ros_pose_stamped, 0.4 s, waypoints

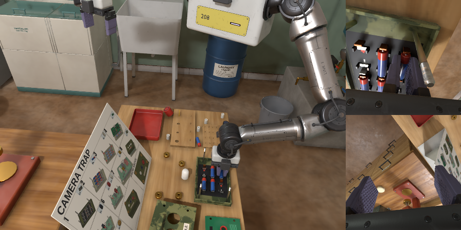R 410 -300 472, 0 0 -100, 0 100 0, 94. L 363 207 29, 0 0 -100, -44 90 0, 13. Base. Camera 1013 372 803, -67 -40 -63, -55 84 4
right_pose: {position: {x: 0.4096, y: -0.2996, z: 0.4719}, orientation: {x: 0.000, y: 1.000, z: 0.000, w: 0.000}}
right_gripper: {position: 0.0940}
left_pose: {position: {x: 0.3626, y: 0.2071, z: 0.0294}, orientation: {x: -0.228, y: 0.974, z: 0.000, w: 0.000}}
left_gripper: {position: 0.0129}
base: {forward: 0.0000, left: 0.0000, turn_left: 0.000}

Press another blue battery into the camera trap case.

right_pose: {position: {x: 0.4095, y: -0.2996, z: 0.4720}, orientation: {x: 0.000, y: 1.000, z: 0.000, w: 0.000}}
left_pose: {position: {x: 0.3621, y: 0.2079, z: 0.0274}, orientation: {x: -0.228, y: 0.974, z: 0.000, w: 0.000}}
left_gripper: {position: 0.0279}
base: {forward: -0.0002, left: -0.0002, turn_left: 0.000}
